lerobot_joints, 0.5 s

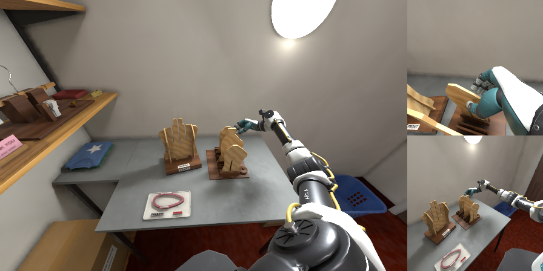R joints 28 62 59 99 -57 10, 530 -588 219, 39 68 -62, 87 -49 1, 25, tips 15 26 124, 21 66 125, 4 66 125, -13 66 121, -27 68 109. Torso joints 361. Base. Head -33 36. Camera 78 -54 696, 66 -44 -61, -54 -84 1
{"j1.pos": 27.6, "j2.pos": 61.8, "j3.pos": 59.5, "j4.pos": 99.2, "j5.pos": -57.0, "j6.pos": 9.8, "grip.pos": 26, "thumb_x.pos": 15.3, "thumb_y.pos": 26.1, "thumb_z.pos": 124.1, "index_x.pos": 21.4, "index_y.pos": 65.7, "index_z.pos": 125.5, "middle_x.pos": 4.0, "middle_y.pos": 66.1, "middle_z.pos": 125.2, "ring_x.pos": -12.9, "ring_y.pos": 66.3, "ring_z.pos": 121.4, "little_x.pos": -27.4, "little_y.pos": 68.4, "little_z.pos": 109.5, "t1.pos": 360.9, "forward.pos": 0.0, "left.pos": 0.0, "turn_left.pos": 0.0, "pan.pos": -33.0, "tilt.pos": 36.0}

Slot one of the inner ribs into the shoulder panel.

{"j1.pos": 26.6, "j2.pos": 61.4, "j3.pos": 60.6, "j4.pos": 98.9, "j5.pos": -56.0, "j6.pos": 10.5, "grip.pos": 15, "thumb_x.pos": 15.3, "thumb_y.pos": 29.8, "thumb_z.pos": 123.7, "index_x.pos": 21.1, "index_y.pos": 63.1, "index_z.pos": 125.1, "middle_x.pos": 4.9, "middle_y.pos": 65.4, "middle_z.pos": 125.0, "ring_x.pos": -12.9, "ring_y.pos": 66.1, "ring_z.pos": 121.4, "little_x.pos": -27.4, "little_y.pos": 68.1, "little_z.pos": 109.5, "t1.pos": 360.9, "forward.pos": -0.1, "left.pos": 0.0, "turn_left.pos": 0.0, "pan.pos": -32.9, "tilt.pos": 36.1}
